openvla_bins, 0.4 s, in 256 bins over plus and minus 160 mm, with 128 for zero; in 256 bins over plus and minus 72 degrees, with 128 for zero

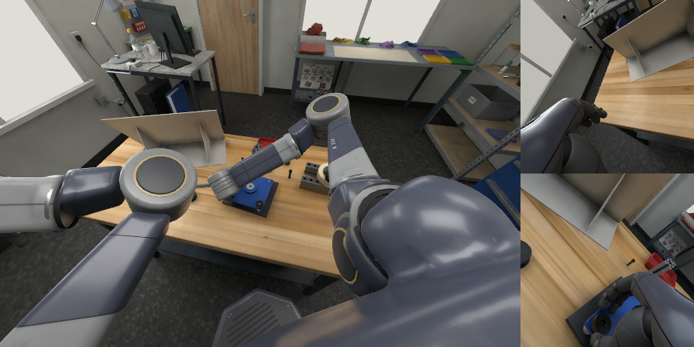R -116 75 685, 0 64 76, -8 -76 64, 33, tips 16 23 124, 24 70 125, 6 71 126, -10 40 59, -22 41 53. L -454 80 347, 0 65 76, 50 66 -56, 96, tips 15 12 123, 21 -106 124, 4 -106 125, -13 -107 122, -28 -104 102. Base. Head -30 50. Camera 1437, 0 -65 -76

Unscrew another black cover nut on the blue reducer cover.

128 128 128 128 182 193 86 128 128 128 128 128 128 128 128 128 128 127 129 128 128 130 128 128 128 128 128 128 255 128 128 128 128 128 128 128 128 128 128 128 128 128 128 128 128 128 128 128 128
